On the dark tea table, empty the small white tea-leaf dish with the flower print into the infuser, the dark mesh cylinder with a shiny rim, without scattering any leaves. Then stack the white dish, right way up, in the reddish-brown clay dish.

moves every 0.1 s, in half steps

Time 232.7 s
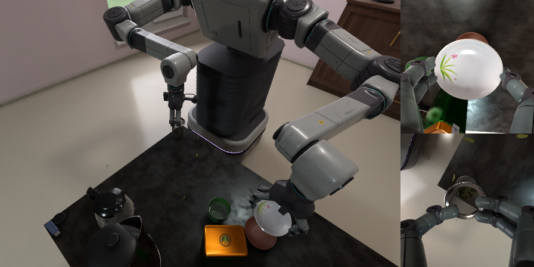C546 R482639398499600500496500400021t500480630i512518631m488518631e420574472 L553627298495600505572507431087t500554646i512451647m488451647e624564366

R494444506
R488428509
R481416512e484462509
R472410518e480458514
R460412522e474460525
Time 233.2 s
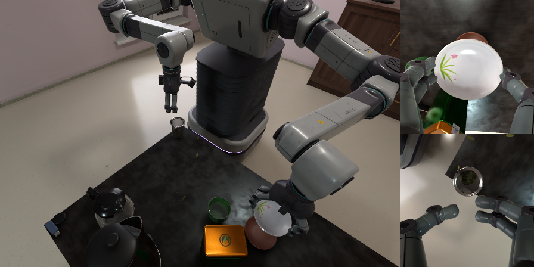C546 R478622400499600499496499400021t500480630i512518631m488518631e416566474 L553627298495600505572507431087t500554646i512451647m488451647e624564366

R456420527e475466529
R454428526
R457434525
R470452519
R478466513
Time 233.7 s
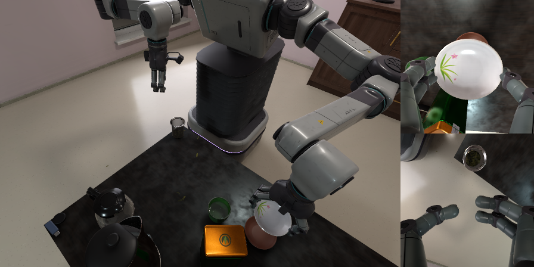C546 R468605406499600499496499400021t500480630i512518631m488518631e410558482 L553627298495600505572507431087t500554646i512451647m488451647e624564366

R489482507
hold
hold
hold
hold
L501516503
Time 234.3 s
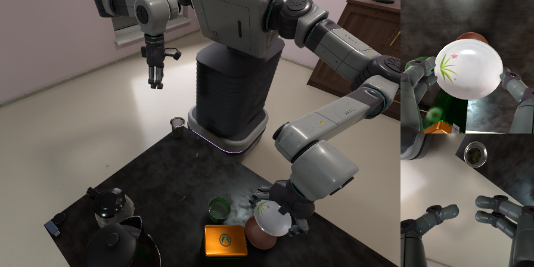C546 R466603406499600500496500400021t500480630i512518631m488518631e409557483 L553627298495600505572507431087t500554646i512451647m488451647e624564366

L501540503499500497500
L501564503498500495500
L500568500498498495500
L501566503
L501556503
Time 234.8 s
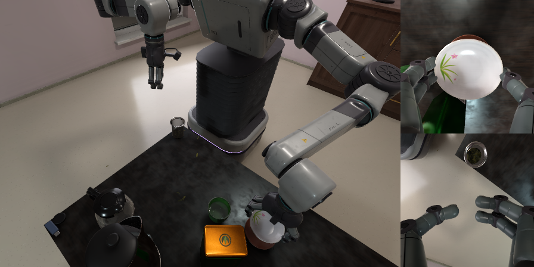C546 R466603406499600500496500400021t500480630i512518631m488518631e409557483 L553643298498600504573505432087t500554646i512451647m488451647e621569366

R501496504 L501542504
L501530503
L502522501
L499516502
L499508502
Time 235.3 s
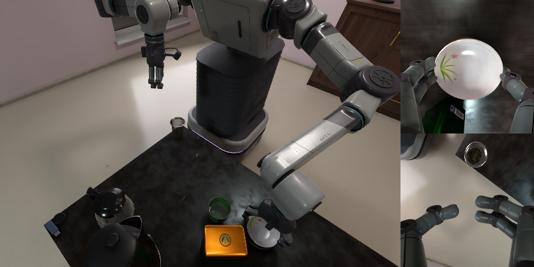C546 R467603407499600500496500400021t500480630i512518631m488518631e409557483 L553652298497600504573505432087t500554646i512451647m488451647e620572366

hold
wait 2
L501496503t500494501i500505500m500505500
L501498503t500501500i500500501m500500501
Li500499500m500499500
L499498502
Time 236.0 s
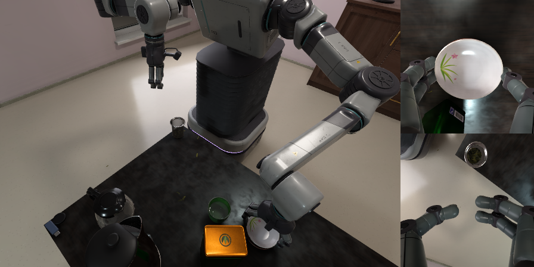C546 R466603407499600500496500400021t500480630i512518631m488518631e409557483 L554653298497600504573505432090t500556646i512449647m488449647e620572366

L499498502t500499500
Lt500501500i500499500m500499500
Lt500507500i500491500m500492500
L501492503t500513499i500484499m500484499
L501480503t500512499i500485499m500484499
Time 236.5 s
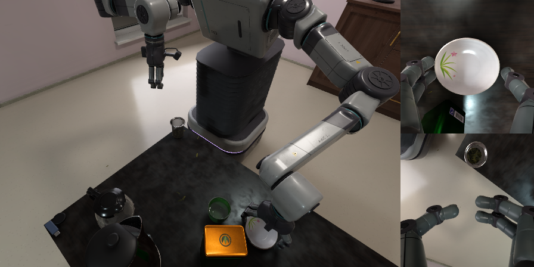C546 R466603407499600500496500400021t500480630i512518631m488518631e409557483 L553653298497600504573505432103t500562646i512442647m488442647e619572366

L499464502t500506500i500492500m500491500
L499444502i500498500m500498500
L499430502t500499500
L499416502t500499500e502476494
L499412502e500474494
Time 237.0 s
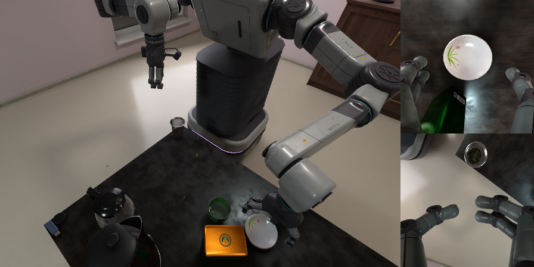C546 R467603407499600500496500400021t500480630i512518631m488518631e409558483 L553639298497600504573505432117t500568645i512434647m488434647e622568366

L499416502
L499424502
L501442504
L499456502
L499476502
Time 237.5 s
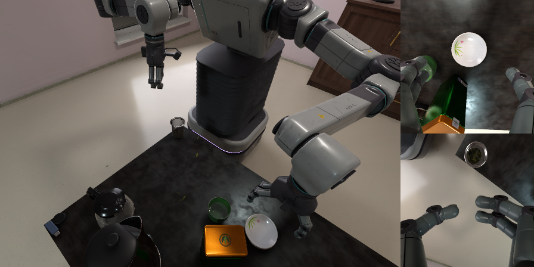C546 R467603407499600500496500400021t500480630i512518631m488518631e409558483 L553623298497600504573505431117t500568645i512434647m488434647e623563366

hold
L501496503
hold
hold
hold
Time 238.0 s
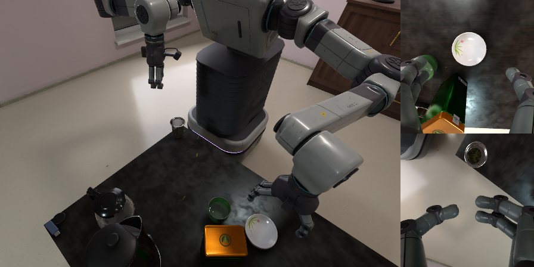C546 R467603407499600500496500400021t500480630i512518631m488518631e409558483 L553622298497600504573505432117t500568645i512434647m488434647e623563366

hold
hold
hold
hold
hold
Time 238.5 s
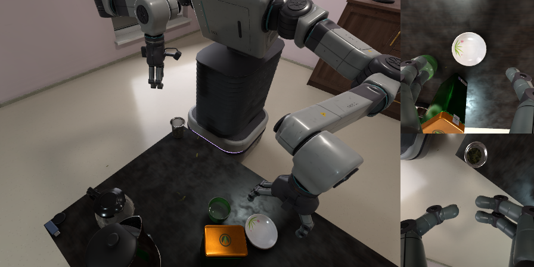C546 R467603407499600500496500400021t500480630i512518631m488518631e409558483 L553622298497600504573505432117t500568645i512434647m488434647e623563366

done
